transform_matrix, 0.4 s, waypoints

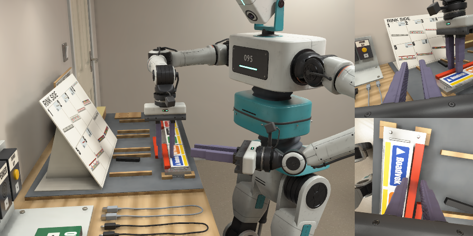R 469 11 51, 0 0 -100, 93 -37 0, 26. L 465 213 130, 70 -72 0, -72 -70 0, 24. Base. Camera 972 1128 531, -42 -86 -28, -90 44 -1
right matrix: 0.367 0.930 0.004 0.469 0.930 -0.367 0.004 0.011 0.005 0.002 -1.000 0.051; gripper: 0.026
left matrix: -0.001 -0.716 0.698 0.465 0.004 -0.698 -0.716 0.213 1.000 0.002 0.003 0.130; gripper: 0.024
base: 0.000 0.000 0.000

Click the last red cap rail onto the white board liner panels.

right matrix: 0.366 0.930 0.003 0.466 0.930 -0.366 0.002 -0.002 0.003 0.002 -1.000 0.066
left matrix: 0.002 -0.716 0.698 0.465 0.003 -0.698 -0.716 0.213 1.000 0.003 0.001 0.130
